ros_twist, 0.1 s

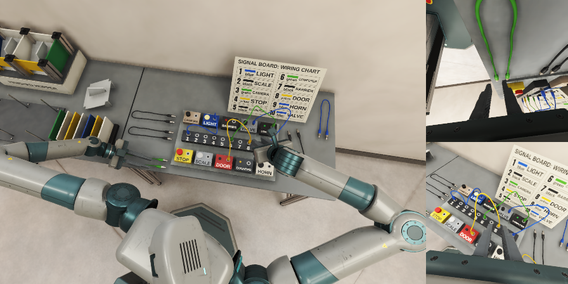R 529 -46 270, 41 41 -82, 70 -71 0, 24. L 260 370 53, 29 -77 -58, 94 35 0, 28. Base. Camera 150 -52 1157, 30 17 -94, 50 -87 0

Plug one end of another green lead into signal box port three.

right_twist: {linear: {x: 0.000, y: 0.000, z: 0.000}, angular: {x: 0.00, y: 0.00, z: 0.00}}
right_gripper: {position: 0.024}
left_twist: {linear: {x: 0.021, y: -0.059, z: -0.093}, angular: {x: 0.00, y: 0.00, z: 0.00}}
left_gripper: {position: 0.028}
cmd_vel: {linear: {x: 0.000, y: 0.000}, angular: {z: 0.00}}
